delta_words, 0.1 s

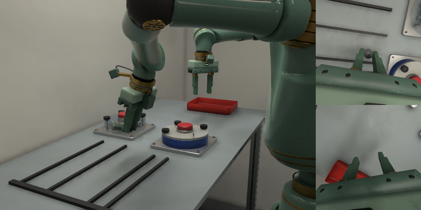R 174 247 1257, 0 100 0, -92 0 -38, 50. L -79 276 884, -26 95 17, 54 0 84, 22. Base. Camera 1195, 0 24 97, 100 0 0

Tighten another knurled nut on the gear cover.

R right 0 tipaway 0 L right 34 up 1 away 10 cw 3 close 22 B500500500
